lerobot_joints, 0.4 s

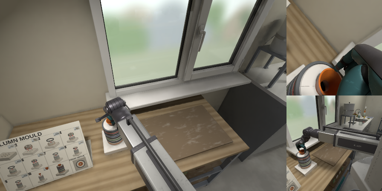R joints -57 94 98 -2 -58 2, 417 580 232, 1 -2 -100, 57 82 -1, 28, tips 15 12 122, 16 77 123, 7 33 70, -8 28 64, -18 31 56. Torso joints 717. Base. Camera 29 207 883, 68 29 -68, 40 -92 0
{"j1.pos": -56.8, "j2.pos": 93.8, "j3.pos": 97.7, "j4.pos": -2.1, "j5.pos": -57.7, "j6.pos": 2.1, "grip.pos": 30, "thumb_x.pos": 15.3, "thumb_y.pos": 12.3, "thumb_z.pos": 122.4, "index_x.pos": 15.6, "index_y.pos": 77.4, "index_z.pos": 123.1, "middle_x.pos": 6.8, "middle_y.pos": 32.7, "middle_z.pos": 70.0, "ring_x.pos": -8.3, "ring_y.pos": 28.5, "ring_z.pos": 63.9, "little_x.pos": -17.7, "little_y.pos": 31.0, "little_z.pos": 56.5, "t1.pos": 716.8, "forward.pos": 0.0, "left.pos": 0.0, "turn_left.pos": 0.0}

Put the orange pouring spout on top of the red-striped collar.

{"j1.pos": -56.8, "j2.pos": 93.8, "j3.pos": 97.7, "j4.pos": -2.1, "j5.pos": -57.7, "j6.pos": 2.1, "grip.pos": 33, "thumb_x.pos": 15.1, "thumb_y.pos": 10.5, "thumb_z.pos": 122.6, "index_x.pos": 15.4, "index_y.pos": 80.1, "index_z.pos": 123.2, "middle_x.pos": 6.7, "middle_y.pos": 32.8, "middle_z.pos": 70.0, "ring_x.pos": -8.3, "ring_y.pos": 28.5, "ring_z.pos": 63.9, "little_x.pos": -17.2, "little_y.pos": 30.9, "little_z.pos": 56.7, "t1.pos": 716.9, "forward.pos": 0.0, "left.pos": 0.0, "turn_left.pos": 0.0}
